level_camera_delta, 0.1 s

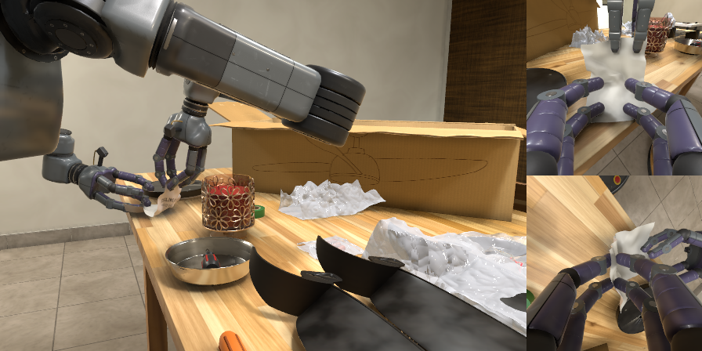R -220 210 1057, -31 94 11, -88 -33 34, 0, tips 22 -6 178, 22 11 177, -22 7 178, -22 -9 178. L -320 264 1110, 93 26 -27, -28 0 -96, 30, tips 22 24 176, 22 -25 176, -22 -25 176, -22 24 176. Camera 296, 0 18 98, 100 0 0

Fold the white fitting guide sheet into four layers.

R493498503498499495500t500526486i500466481m500464479r500534480 L500501500500500500499t500500500i500500500m500500500r500501501
